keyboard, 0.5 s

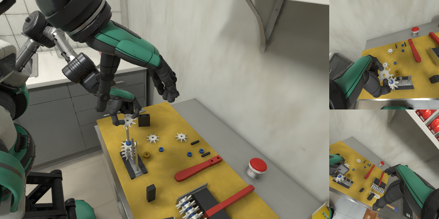R -44 178 274, 0 100 0, 87 0 49, 96, tips 15 -12 123, 21 106 124, 4 106 125, -13 107 122, -28 104 102. L -97 393 452, 14 96 -25, -68 -9 -73, 15, tips 17 -26 107, 17 -66 108, 6 -45 63, -10 -43 56, -22 -41 51. Base. Camera 613, 3 59 81, 100 -6 0

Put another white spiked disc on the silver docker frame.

L> a4 f2 s4 x15 thumb 0 5 1 index 0 -4 2 middle 0 1 2 ring 0 1 2 little 1 0 1
